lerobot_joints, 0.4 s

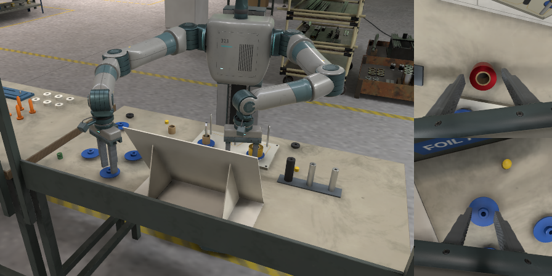R joints 85 33 -87 53 -94 88 -128, 778 -362 37, 0 0 -100, -53 -85 0, 48. L joints 88 23 -95 84 -91 84 -110, 671 96 31, 0 0 -100, 15 -99 0, 80. Torso joints 678. Base. Camera 1822 189 787, -86 -16 -48, -20 98 2
{"right_j1.pos": 85.1, "right_j2.pos": 33.0, "right_j3.pos": -86.5, "right_j4.pos": 53.0, "right_j5.pos": -93.9, "right_j6.pos": 88.1, "right_j7.pos": -128.1, "right_grip.pos": 37, "left_j1.pos": 88.1, "left_j2.pos": 22.9, "left_j3.pos": -94.8, "left_j4.pos": 84.3, "left_j5.pos": -91.3, "left_j6.pos": 84.1, "left_j7.pos": -109.9, "left_grip.pos": 62, "t1.pos": 678.2, "forward.pos": 0.0, "left.pos": 0.0, "turn_left.pos": 0.0}

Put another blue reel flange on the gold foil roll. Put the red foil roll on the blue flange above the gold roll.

{"right_j1.pos": 84.3, "right_j2.pos": 33.0, "right_j3.pos": -86.6, "right_j4.pos": 53.0, "right_j5.pos": -94.2, "right_j6.pos": 87.2, "right_j7.pos": -126.0, "right_grip.pos": 17, "left_j1.pos": 87.1, "left_j2.pos": 22.8, "left_j3.pos": -95.1, "left_j4.pos": 83.9, "left_j5.pos": -92.0, "left_j6.pos": 83.4, "left_j7.pos": -107.8, "left_grip.pos": 39, "t1.pos": 678.3, "forward.pos": 0.1, "left.pos": -0.2, "turn_left.pos": 0.0}
